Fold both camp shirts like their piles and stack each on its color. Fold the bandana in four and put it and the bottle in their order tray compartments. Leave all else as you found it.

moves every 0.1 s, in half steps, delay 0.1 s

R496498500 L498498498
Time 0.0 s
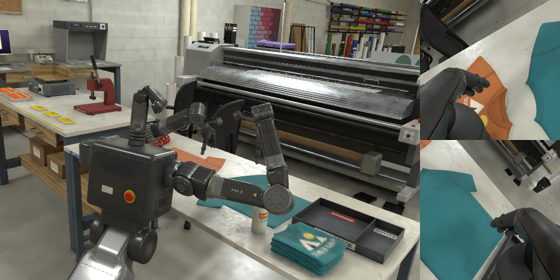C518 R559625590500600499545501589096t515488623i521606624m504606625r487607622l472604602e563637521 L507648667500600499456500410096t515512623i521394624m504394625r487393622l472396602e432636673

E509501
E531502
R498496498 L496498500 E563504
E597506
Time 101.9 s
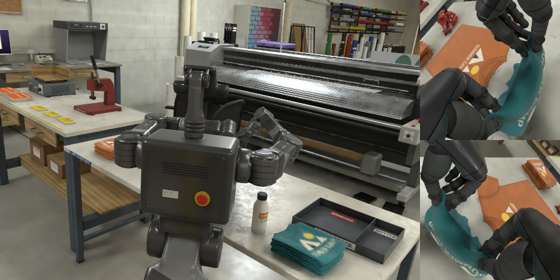C518 R541650669499600494402501521002t515535625i521551626m505552626r487547622l473549610e581614596 L523656647508600502533499406003t516465625i524449626m503446625r487452622l472450609e448606625

R482454512 L482456512
R487452507500502500500 L482454512500502500500
R490458500500508500500 L484456510500506500500
R495456495500514500500 L485456507500514500500
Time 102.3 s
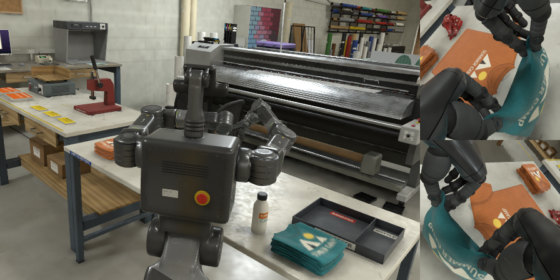C518 R538642671499600494402501521002t515535625i521551626m505552626r487547622l473549610e577608598 L519648649508600502532499405003t516465625i524449626m503446625r487452622l472451609e444601625

R498454492502520500500 L487454505500522500500
R500454488500524500500 L486456503500524500500
R499454484500526500500 L484454501500524500500
R502456479500524500500 L484456499500524500500
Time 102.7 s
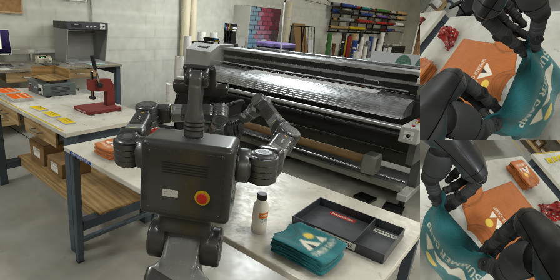C518 R538634670498600494406501535002t515535625i521551626m505552626r487547622l473549610e583606595 L517640651508600501519499402003t517465625i524449626m503446625r487452622l472451609e438597625

R503460477500522500500 L484460499500522500500
R504470479500516500500 L489468498500518500500
R503478483500512500500t504533486e522488487 L494476499500512500500
L496486499e491488498
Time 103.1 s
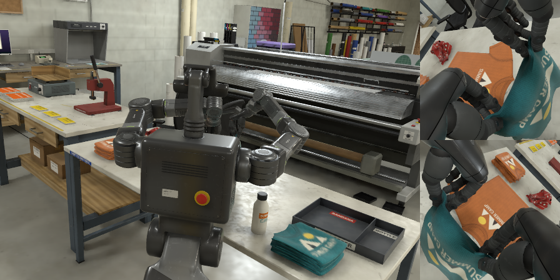C518 R538627666498600495412501547002t515535625i521551626m505552626r487547622l473549610e589605592 L515633651508600500506499400003t517465625i524449626m503446625r487452622l472451609e433595624

R499492496 L498494498500502500500e498492498
hold
hold
hold
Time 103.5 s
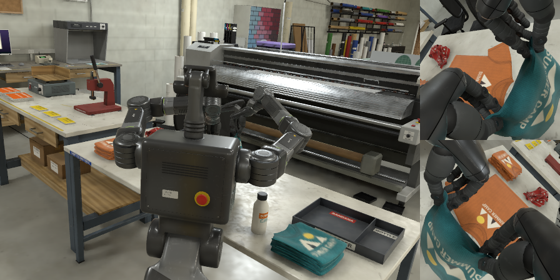C518 R538626666498600495412501548002t515535625i521551626m505552626r487547622l473549610e589604591 L514632651508600499504499400003t517465625i524449626m503446625r487452622l472451609e433594624

hold
hold
R501498496 L499498496
hold
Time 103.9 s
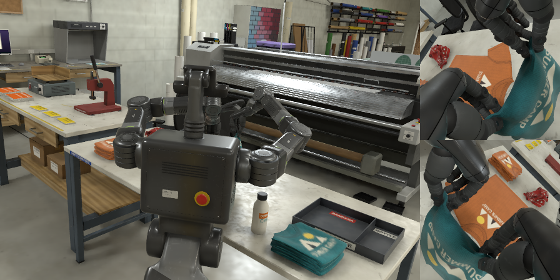C518 R538626666498600495412501548002t515535625i521551626m505552626r487547622l473549610e589604591 L514632651508600499504499400003t517465625i524449626m503446625r487452622l472451609e433594624

hold
hold
R498498498
hold
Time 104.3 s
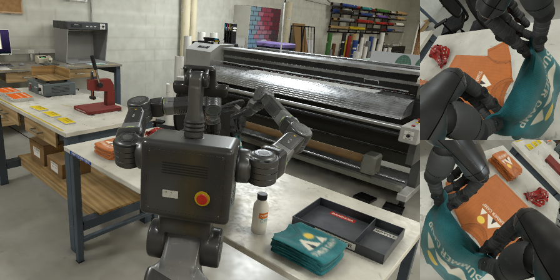C518 R539626666498600495412501548002t515535625i521551626m505552626r487547622l473549610e590604591 L514632651508600499504499400003t517465625i524449626m503446625r487452622l472451609e433594624

hold
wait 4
R499498496500502500500
R497496496500504500500 L498496498500504500500
R497494495500508500500 L496494501500508500500
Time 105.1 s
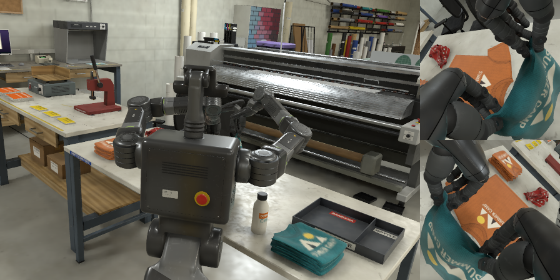C518 R539626666498600494413501549002t515535625i521551626m505552626r487547622l473549610e590604591 L514632651508600499504499400003t517465625i524449626m503446625r487452622l472451609e433594624

R496492491500514500500 L492492502502514500500
R495490487500518500500 L488490502502518500500
R496490482500522500500 L487490505500522500500
R494488483500522500500 L489488506500524498500
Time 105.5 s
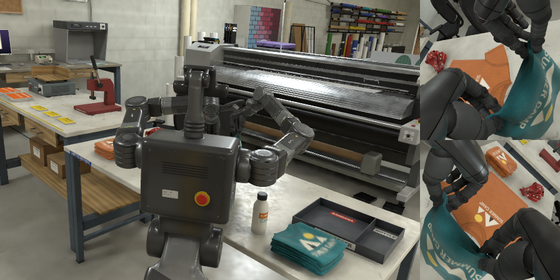C518 R538625664497600495418501557002t514535625i521551626m505553626r487547622l473549610e593604589 L513631651508600499494500400003t517465625i524449626m503446625r487452622l472451609e429594624

R494488483500524500500 L489490506500524498500
R492488483500524500500 L489488506500524500500
R494490483500524500500 L487488507500524500500
R494490483500524500500 L489488504500524500500
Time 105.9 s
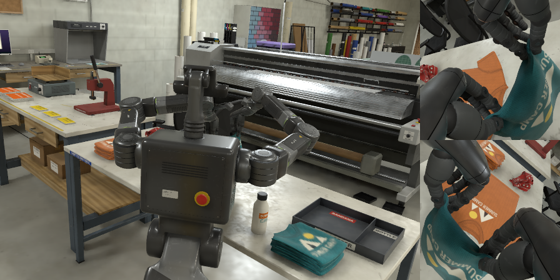C518 R537624661496600495427501569002t514535625i521551626m505553626r487547622l473549610e597603586 L511629653507600498479499402003t517465625i524449626m503446625r487452622l472451609e424595623

R496488482500524500500 L487490505500524500500
R496488482500524500500 L489490504502524500500
R494488483500522500500e512484487 L487488507502524500500
R494490483500524500500 L487488507500524500500
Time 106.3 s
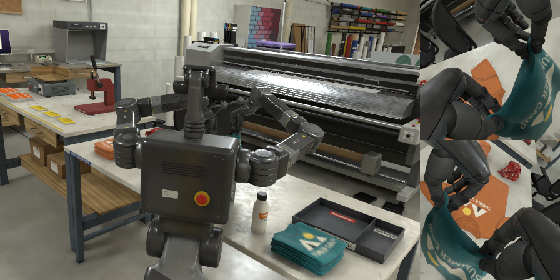C518 R537622658495600496439501579002t513535625i521551626m505553626r487547622l473549610e600601583 L509628654507600497463500407002t518465625i524449626m503446625r487452622l472451609e419597622

R494488483500524500500 L487486507500524500500
R494492483500524500500 L487488505500524498500
R495490485500522500500 L487488505500522498500
R495488485500524500500 L487490505500522500500
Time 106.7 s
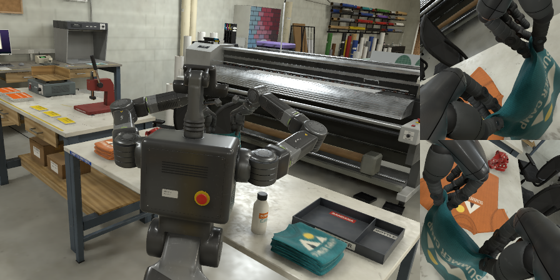C518 R536620655494600497452500588002t513535625i521551626m505553626r487547622l473549610e602599581 L507626656507600496449500414002t518465625i524449626m503446625r487452622l472451609e415598622

R495488485500524500500 L489490504500522500500
R495490485500522500500 L491488506502522500500
R495492487500516500500 L491490506500518500500
R496492491500510500500 L493494504500512500500
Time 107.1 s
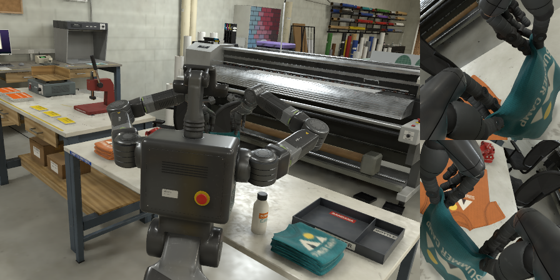C518 R535619653494600497466500594002t513535625i521551626m505553626r487547622l473549610e602596581 L505624657506600495437500422002t518465625i524449626m503447625r487452622l472451609e413599621

R499494494500506498500 L496496501500506500500
hold
hold
hold
